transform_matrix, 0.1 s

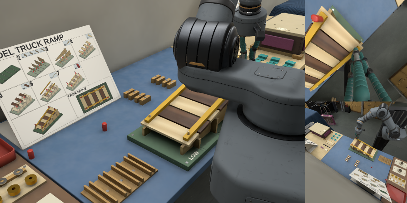R 143 -490 151, -7 -19 -98, -35 -91 20, 14. Base. Camera 123 535 572, 29 -82 -50, -94 -33 0
matrix: 0.933 -0.353 -0.071 0.143 -0.360 -0.914 -0.188 -0.490 0.001 0.201 -0.980 0.151; gripper: 0.014
base: 0.000 0.000 0.000

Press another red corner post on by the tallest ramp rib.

matrix: 0.933 -0.353 -0.071 0.144 -0.360 -0.914 -0.188 -0.489 0.001 0.201 -0.980 0.152; gripper: 0.034
